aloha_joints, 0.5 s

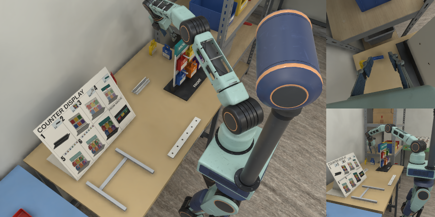R joints 28 62 1 46 -28 65 79, 612 -437 1003, -6 -44 -90, -99 10 2, 56. Torso joints 416. Base. Camera -75 672 2018, 34 -52 -79, -84 -55 0
[0.488, 1.077, 0.014, 0.810, -0.492, 1.141, 1.370, 0.41, 0.416, 0.000, 0.000, 0.000]

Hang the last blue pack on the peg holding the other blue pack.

[0.439, 1.328, -0.031, 0.466, -0.484, 1.267, 1.477, 0.41, 0.416, 0.000, 0.000, 0.000]
